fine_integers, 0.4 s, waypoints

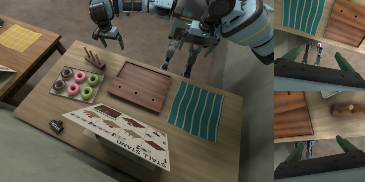R 423 -460 943, -1 17 -99, 0 -99 -17, 110. L 431 -27 1075, 0 0 -100, 0 -100 0, 110. Base. Camera 910 -138 1509, -40 -14 -91, -34 94 0
42261,-45996,94286,-29695,12,189,11000,43109,-2707,107477,31416,-8,4,11000,0,0,0

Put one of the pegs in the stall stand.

45154,-50451,96337,-30700,1180,190,11000,43120,-2695,107410,31414,-1,-4,11000,-1,-1,0
